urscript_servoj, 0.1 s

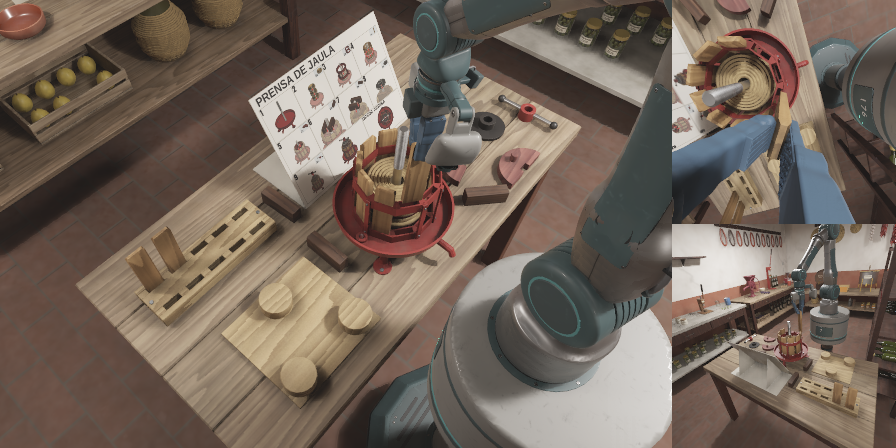R joints 22 1 133 1 45 -74, 351 -127 362, 1 1 -100, -78 63 0, 11. Torso joints 255. Base. Camera 98 430 1029, 35 -43 -83, -79 -62 -1
servoj([0.3865, 0.0219, 2.3273, 0.0180, 0.7898, -1.2871])
rq_move(224)
set_torso([0.255])
set_base([0.000, 0.000, 0.0000])

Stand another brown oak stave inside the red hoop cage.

servoj([0.3963, 0.0512, 2.3224, 0.0064, 0.7641, -1.2899])
rq_move(255)
set_base([0.000, 0.000, -0.0001])
